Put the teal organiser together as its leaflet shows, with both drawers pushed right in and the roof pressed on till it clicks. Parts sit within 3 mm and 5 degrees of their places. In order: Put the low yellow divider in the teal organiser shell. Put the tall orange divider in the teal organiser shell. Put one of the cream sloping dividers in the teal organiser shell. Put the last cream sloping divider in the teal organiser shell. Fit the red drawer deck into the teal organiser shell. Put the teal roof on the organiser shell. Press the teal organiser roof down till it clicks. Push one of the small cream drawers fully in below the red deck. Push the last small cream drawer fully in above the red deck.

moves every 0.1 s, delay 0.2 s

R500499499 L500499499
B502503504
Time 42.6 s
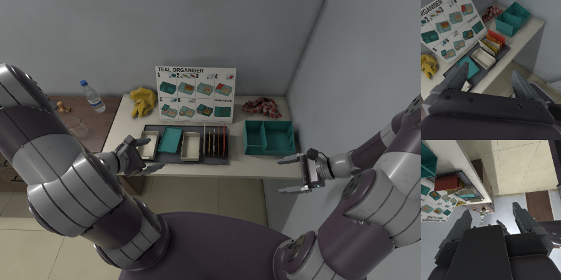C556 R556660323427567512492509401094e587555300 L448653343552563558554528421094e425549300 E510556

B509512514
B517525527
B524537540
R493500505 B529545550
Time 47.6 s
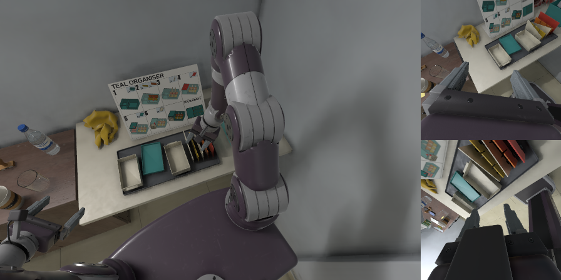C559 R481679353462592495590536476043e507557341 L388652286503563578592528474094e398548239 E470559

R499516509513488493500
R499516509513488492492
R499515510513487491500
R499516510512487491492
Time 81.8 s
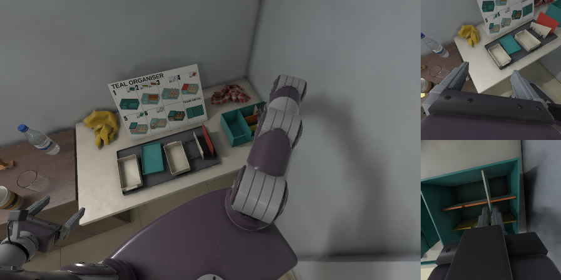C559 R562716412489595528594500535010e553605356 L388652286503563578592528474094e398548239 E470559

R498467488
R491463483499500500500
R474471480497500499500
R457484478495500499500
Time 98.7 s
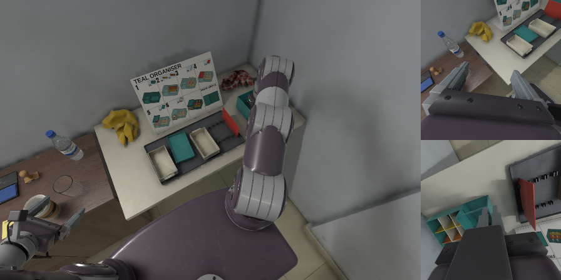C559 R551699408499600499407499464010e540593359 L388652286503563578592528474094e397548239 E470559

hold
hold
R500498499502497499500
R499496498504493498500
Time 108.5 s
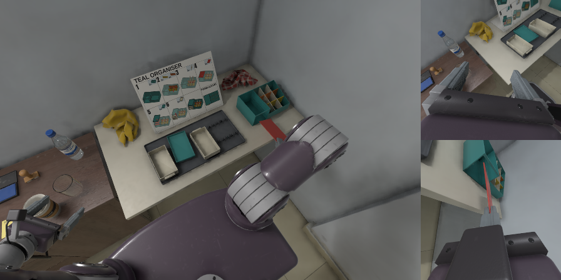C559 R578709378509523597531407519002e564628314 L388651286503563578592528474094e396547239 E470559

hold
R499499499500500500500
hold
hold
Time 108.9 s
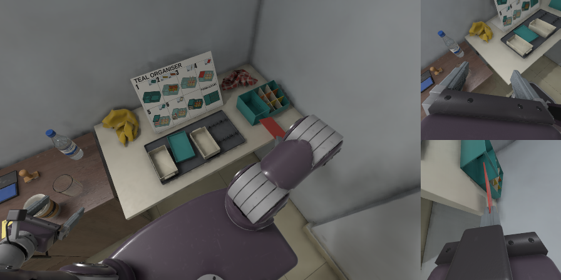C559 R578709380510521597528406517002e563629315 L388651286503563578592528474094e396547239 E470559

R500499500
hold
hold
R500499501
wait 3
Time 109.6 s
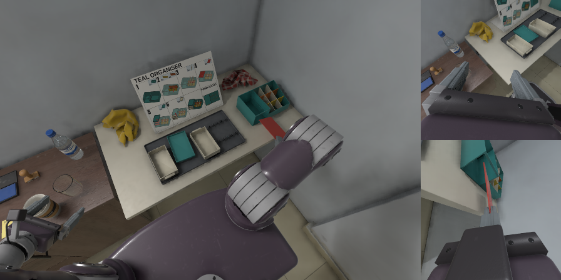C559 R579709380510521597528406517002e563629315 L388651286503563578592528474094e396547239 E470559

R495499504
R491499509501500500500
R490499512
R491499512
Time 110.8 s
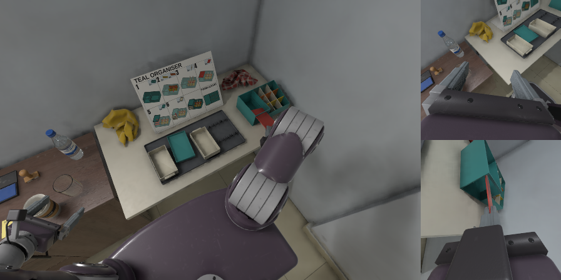C559 R567709398510520597528405516002e553631327 L388651286503563578592528474094e397547239 E470559

R488500519501500498500
R490501516502500496500
R493503511503500495500
R494504508504500494500
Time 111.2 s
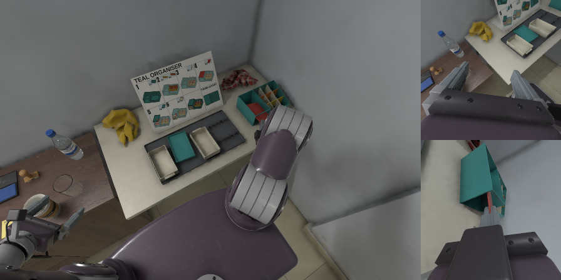C559 R562710406511518598525404515002e547633331 L388651286503563578592528474094e397547239 E470559

R495504507504500494500
R495504506504500494500
R495503506503500494500
R496503505503500495500
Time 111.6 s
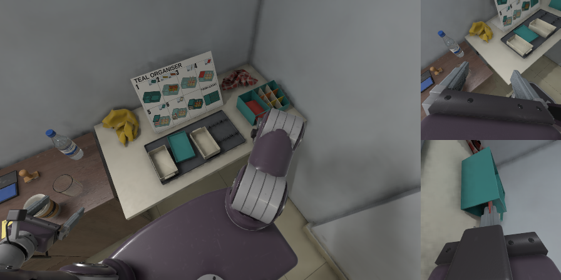C559 R560712410512512599517402510002e544640331 L388651286503563578592528474094e397547239 E470559

R498501503502500497500
hold
R500499499
hold
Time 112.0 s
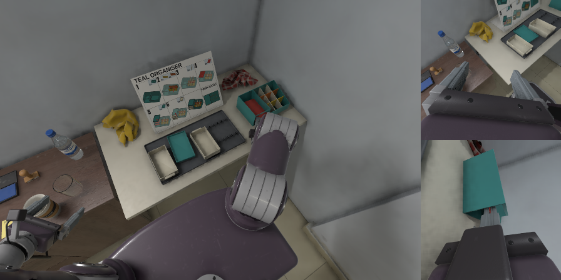C559 R559713412512509599512401507002e543643331 L388651286503563578592528474094e397547239 E470559

R500499499500500500515
hold
hold
hold
R500499498500500500509
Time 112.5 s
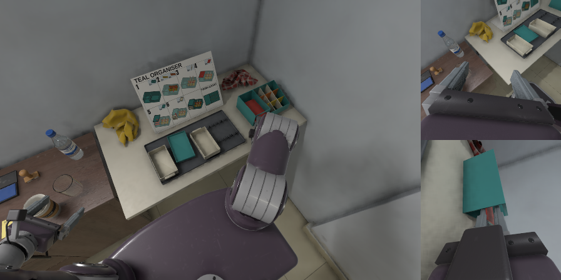C559 R559713412512509599512401507017e543643331 L388651286503563578592528474094e397547239 E470559

R499498495
R498498490
R498498483
R498498478500500501497
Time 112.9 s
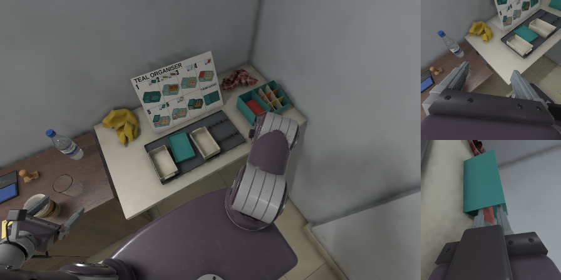C559 R559713410512509599512401507026e543642331 L388651286503563578592528474094e397547239 E470559

R503499480499500503507
R508501486497500505494
R512503493496500507500
R514503500495500508494
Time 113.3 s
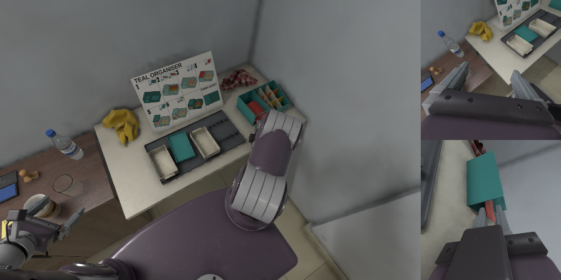C559 R559713403512511599515402509021e546639329 L388651286503563578592528474094e397547239 E470559

R515504502495500509500
R515504502495500509496
R515505501495500509500
R515504502494500509495
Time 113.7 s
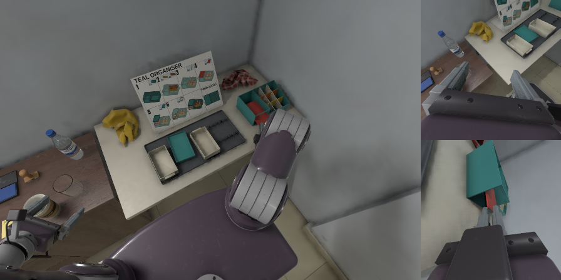C559 R565715403510519598527405516004e550637329 L388651286503563578592528474094e397547239 E470559

R512503504495500508500
R508503506496500507500
R501502509497500504500
R495500512
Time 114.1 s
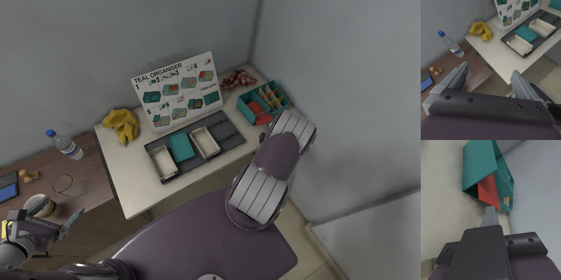C559 R570717404507527596538410522000e554636330 L388651286503563578592528474094e396547239 E470559

R491499514
R491499514
R492498512
R494498509
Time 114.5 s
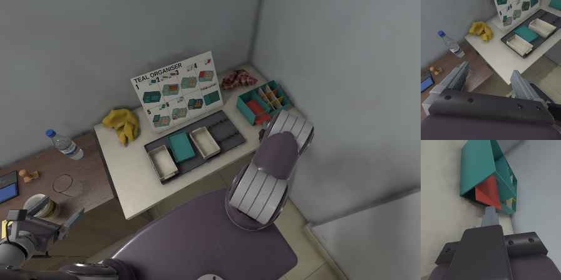C559 R568717410507529595540412524000e552636333 L388651286503563578592528474094e397547239 E470559

R494499508
R496499506
R497499503
hold
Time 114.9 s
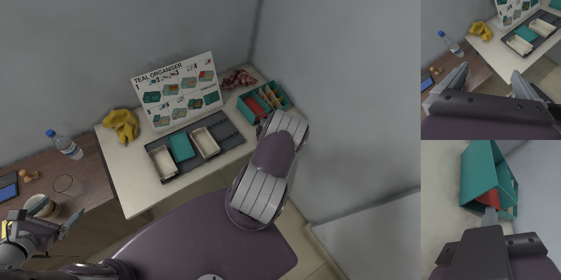C559 R566717414507529595540412524000e550637334 L388651286503563578592528474094e397547239 E470559

hold
R504494492
R508487486
R508473486 Le503500500
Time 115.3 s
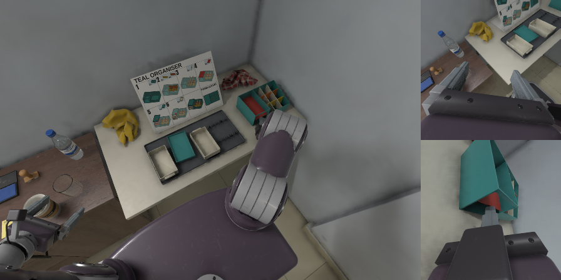C559 R565717414507529595540412524000e550636334 L388651286503563578592528474094e396547239 E470559

R505460490
R498454494497501501500
R491458496492501502500
R482473500488501503500
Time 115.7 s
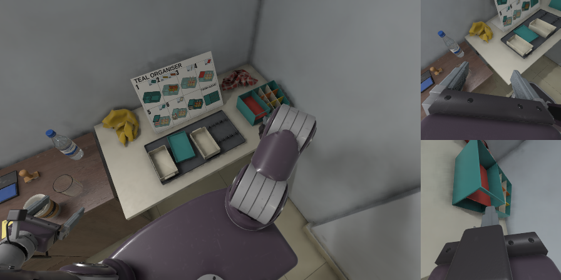C559 R568705409507530595540412525000e552619333 L388651286503563578592528474094e397548239 E470559

R476488504485502504500e480464503
R473497505483502505500e477470506 Le501499500
R472498504482502505500
R471500502482503504500
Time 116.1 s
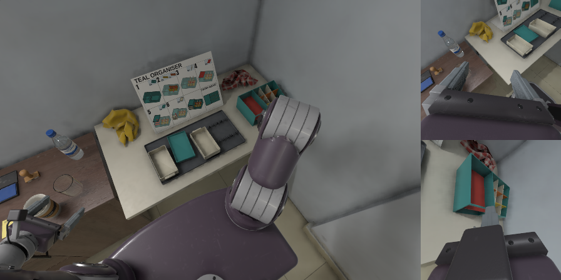C559 R560696410508548588545420539000e545603335 L388652286503563578593528474094e397548239 E470559

R471498502482503504500
R471500500482502505500
R472500499482502505500
R472500498482503505500
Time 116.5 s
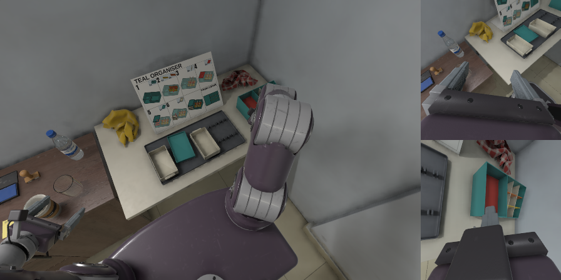C559 R548696411508569572552435556000e536594339 L388652286503563578592528474094e397548239 E470559

R471500498482503506500
R468501497482503506500
R465501496483504506514
R456500494486504507506
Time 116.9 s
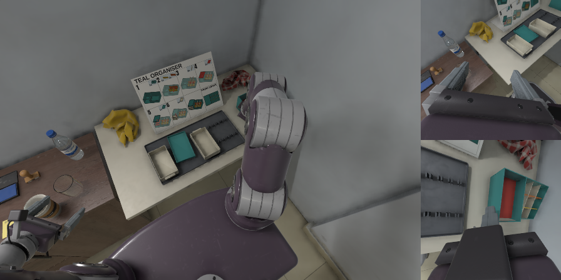C559 R536697410504586552558456568000e529589343 L388652286503563578592528474094e398548239 E470559

R447501492490505508492
R444501491494506508500
R444502489497507508505
R445502486498506508500
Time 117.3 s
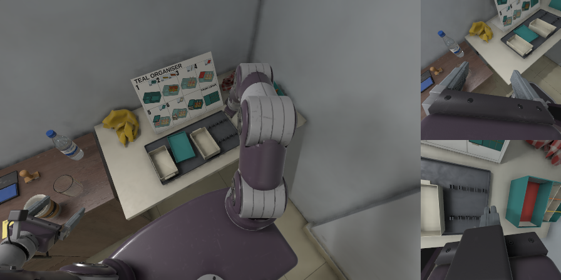C559 R518698407499594535567475570003e519587346 L388652286503563578592528474094e398548239 E470559

R446503484498506508503
R447504482498507508500
R448505479498507508500
R450506476498507507500
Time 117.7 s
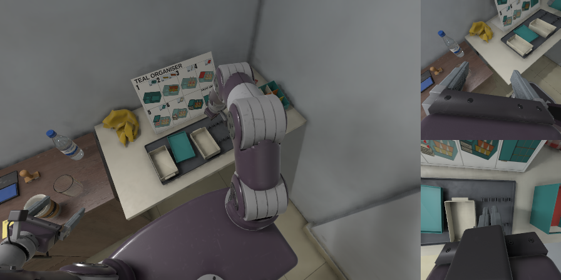C559 R495699402493594532576484563007e507587344 L388652286503563578592528474094e398548239 E470559

R451507474497507506503
R452508471495507505500
R454509468494507504500
R457510466494507503500
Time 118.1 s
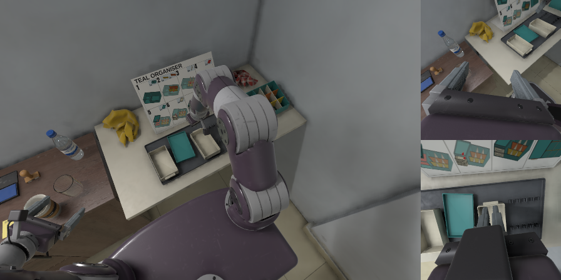C559 R475702392488595529583493555010e496588340 L388652286503563578592528474094e398548239 E470559

R460512464495507502500
R464513465495507501500
R470513468496507500500
R477511475497505500500
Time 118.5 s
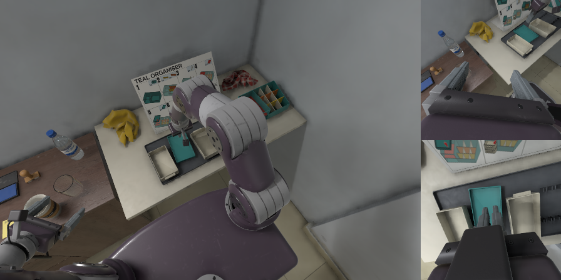C559 R458706378489597523589499546010e485592333 L388652286503563578593528474094e398548239 E470559

R485508482498503500500
R493503490
R498501496
hold
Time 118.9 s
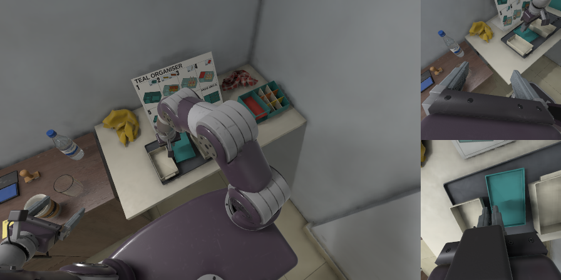C559 R449711369492598520592500540010e480596329 L388652286503563578593528474094e398548239 E470559

hold
hold
hold
R502499500
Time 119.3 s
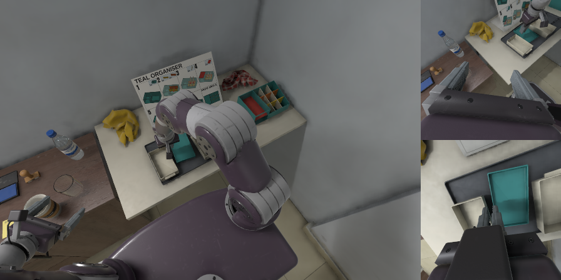C559 R448711368491598520592500540010e480596329 L388652286503563578593528474094e398548239 E470559

hold
hold
hold
R502508501
R503516503499500499500
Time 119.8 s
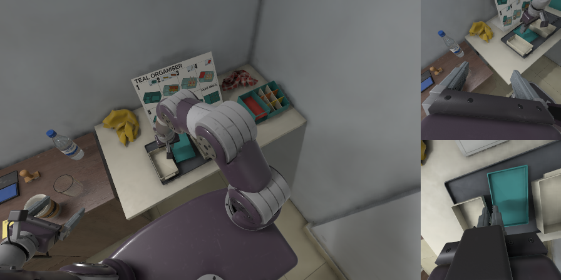C559 R449711368491598520592500540010e480596329 L388652286503563578593528474094e398548239 E470559

R502520504
R500519504
R500518503
R500515502
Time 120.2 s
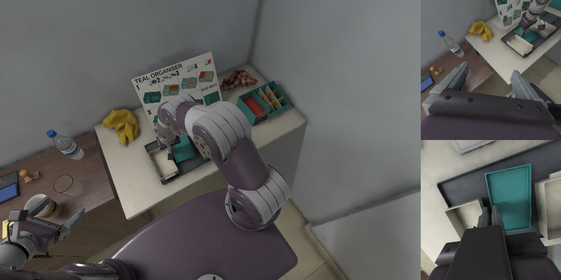C559 R449719370492598518592500540010e479603331 L388652286503563578593528474094e398548239 E470559

R500508502
hold
hold
R501499499500500500490
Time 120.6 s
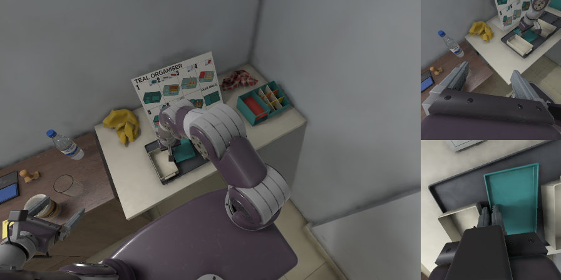C559 R449723371492598519592500540010e479607332 L388652286503563578593528474094e398548239 E470559

hold
hold
hold
hold
hold
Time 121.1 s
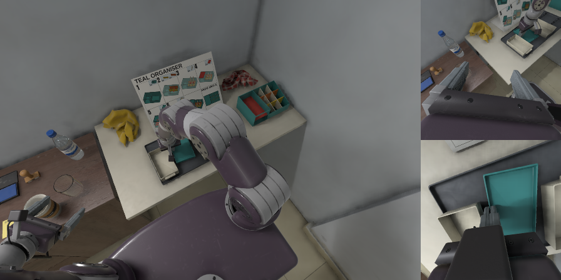C559 R449723370492598519592500540002e479607332 L388652286503563578593528474094e398548239 E470559

R501489500
R502478500
R505469502501500500500
R510467505501500501500e511474496
R525473514502499501500e519476504 Le500500501
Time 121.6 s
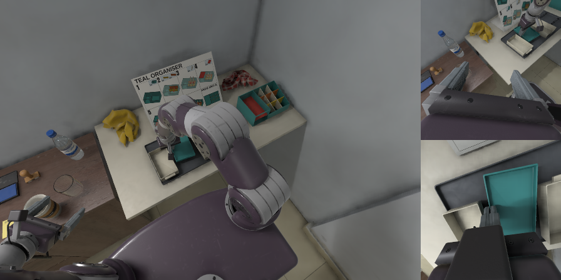C559 R449716371492598519592500540002e480600331 L388652286503563578593528474094e398548239 E470559

R540481523503499502500e526481513 Le501500500
R548487529503499501500
R550488530504499500500
R550489529505499499500
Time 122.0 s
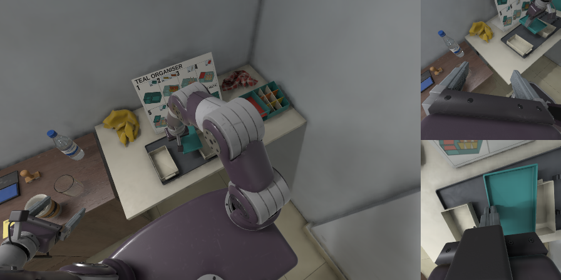C559 R463708379489597522591501542002e490592336 L388653286503563578593528474094e398549239 E470559

R550490529506499499500
R551491529505499497500
R551491530505499496500
R552491530504499496500
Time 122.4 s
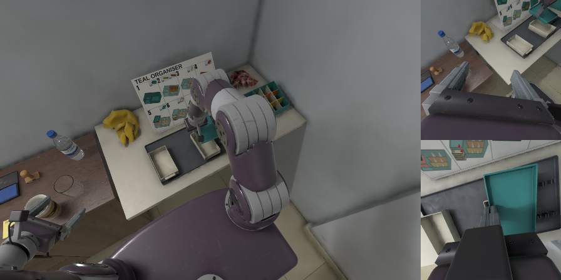C559 R483704391489595529590497544002e501588342 L388653286503563578593528474094e398549239 E470559

R553492530503500496500
R553492530503500495500
R553493529502499495500e528506508
R553493529501499495500e527508508
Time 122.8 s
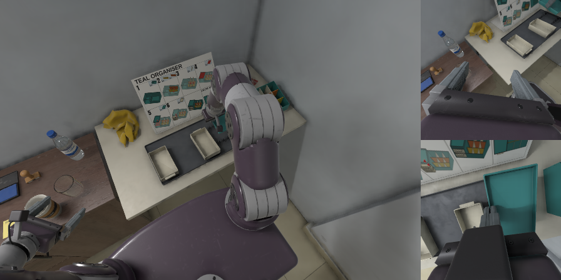C559 R503701404494594533589490544002e513588347 L388653286503563578592528474094e398549239 E470559

R552494528500500495500e526511509 Le502500500
R551494527498499497500
R550496526496498499500
R546497525493498503500
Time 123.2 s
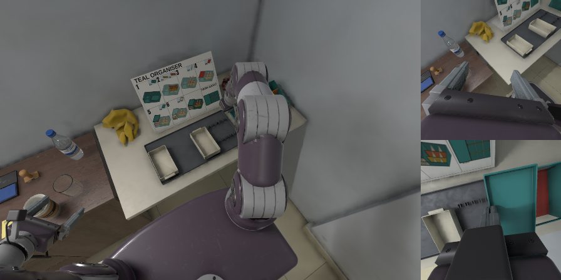C559 R524698416499595532588486546002e524591351 L388651286503563578593528474094e399548239 E470559

R541498522491498505500
R532499516492498505500
R522499510495499504500
R511498505498500502500
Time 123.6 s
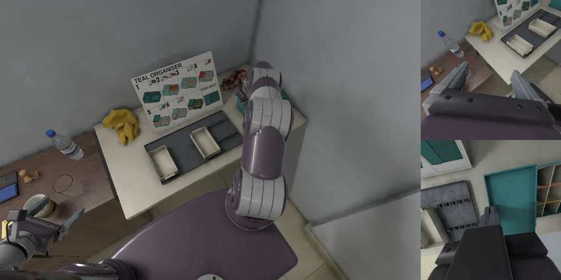C559 R541697425492598520586497550002e536602356 L388651286503563578592528474094e398548238 E470559

hold
hold
hold
hold
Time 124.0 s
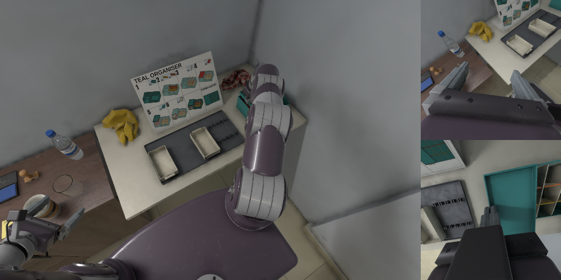C559 R544697427490598518587500550002e538606357 L388651286503563578592528474094e398548238 E470559

R500499499
R499499498
hold
hold
hold
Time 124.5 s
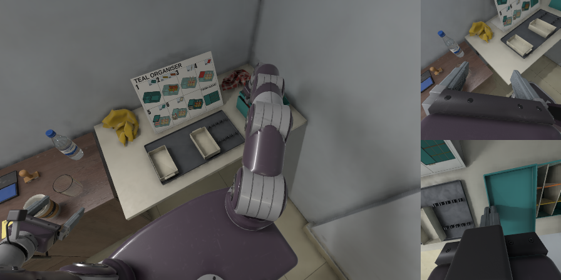C559 R543697427490598518587500550002e538606357 L388651286503563578592528474094e398548238 E470559

hold
R499504499500499499500
R499508499
R499508499501499499500
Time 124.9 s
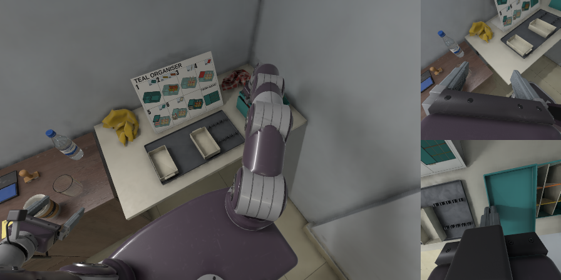C559 R543698427490598518586499551002e538606357 L388651286503563578592528474094e398548239 E470559

R500506499
R500505499
R500504499
R500502499
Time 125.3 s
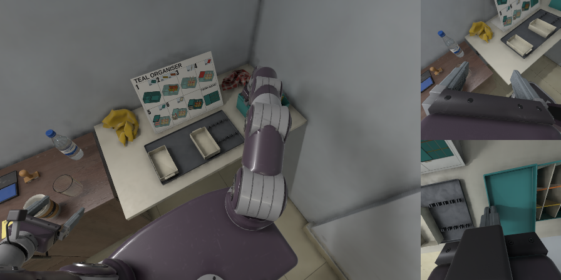C559 R543702427491598518586498551002e538609357 L388651286503563578592528474094e398548238 E470559

hold
hold
R500500499500500500514
R500499499500501500540
R500497499500501500530
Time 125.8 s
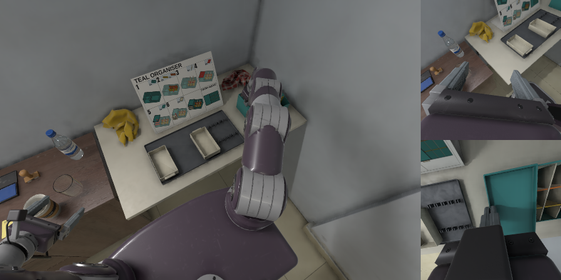C559 R543702427491598518586498551007e538610358 L388651286503563578592528474094e398548239 E470559

R500496499500500500540
R500497499500500500538
hold
hold
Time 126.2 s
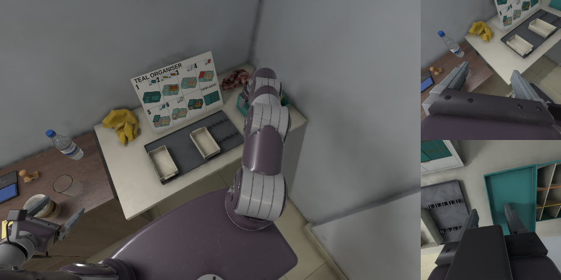C559 R543702427491598518586498551085e537609357 L388651286503563578592528474094e398548238 E470559

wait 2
R500501499
R500503499
R500504498
R500504499
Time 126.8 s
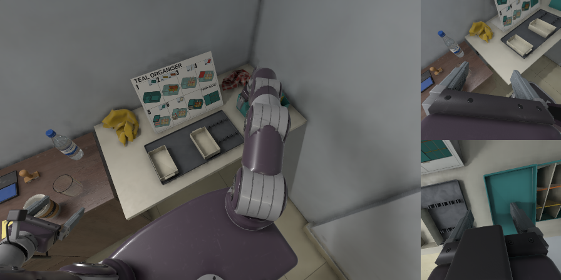C559 R543703427491598518586498551085e537610358 L388651286503563578592528474094e398548239 E470559

R500505499
hold
hold
R500504499
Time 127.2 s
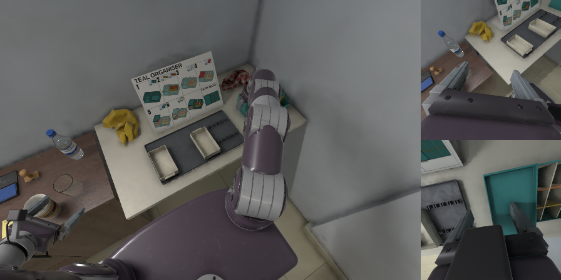C559 R543703428492598519586497550084e538611358 L388651287503563578592528474094e399548239 E470559

hold
R500502499
R500494499
R498484497
R491478490503500499500
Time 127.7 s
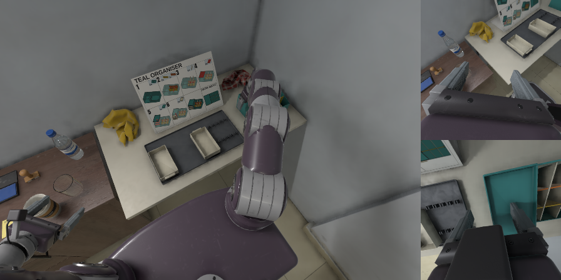C559 R543703427492598518586497550085e537610358 L388651286503563578592528474094e398548239 E470559

R483480480506500496500
R474488469508501494500
R467495463508501494500
R464500460507500497500
